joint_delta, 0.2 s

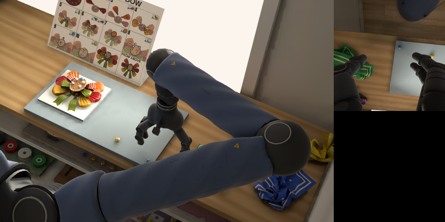R joints 133 53 -124 132 -77 19 72, 562 -311 103, 0 -2 -100, -3 100 -2, 120, tips 0 -72 177, 15 70 178, -15 71 178. Torso joints 554. Camera -436 -730 1416, 63 27 -73, 47 -88 8

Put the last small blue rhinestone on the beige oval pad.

R499529479511497475474501t500500500i500500500m500500500 T501
